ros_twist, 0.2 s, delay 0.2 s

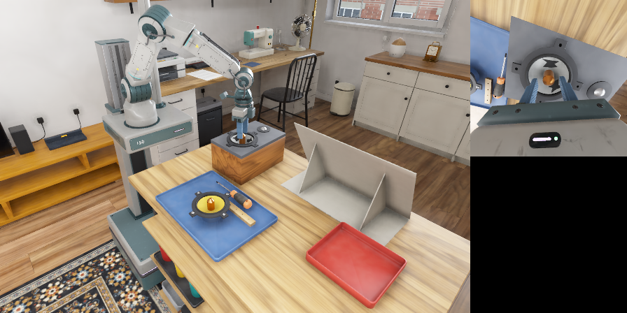R 524 247 171, 0 0 -100, -44 90 0, 44. Base. Camera 1314 -454 718, -65 54 -53, 64 77 0

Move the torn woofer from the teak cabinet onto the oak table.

twist: {linear: {x: -0.002, y: 0.000, z: -0.028}, angular: {x: 0.00, y: 0.00, z: 0.00}}
gripper: {position: 0.044}
cmd_vel: {linear: {x: 0.000, y: 0.000}, angular: {z: 0.00}}
